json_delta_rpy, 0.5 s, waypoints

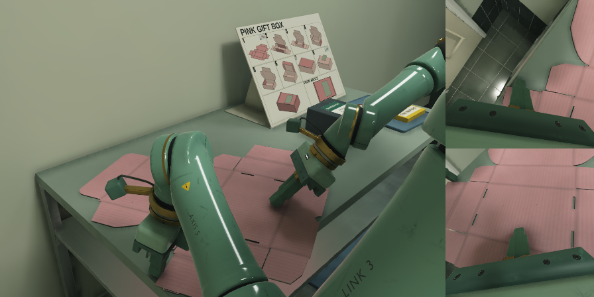R 440 -10 839, 43 48 -76, 74 -67 0, 0. L 455 272 835, 23 11 -97, 42 -91 -1, 0. Base. Camera 42 533 1290, 64 -62 -45, -70 -72 1

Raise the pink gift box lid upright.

{"right": {"position": {"x": 0.6, "y": 0.7, "z": -1.4}}, "left": {"position": {"x": -41.5, "y": -0.5, "z": -1.5}, "rotation": {"roll": -0.2, "pitch": 0.1, "yaw": 8.5}}, "base": {"forward": 0.2, "left": 0.2, "turn_left": 0.0}}
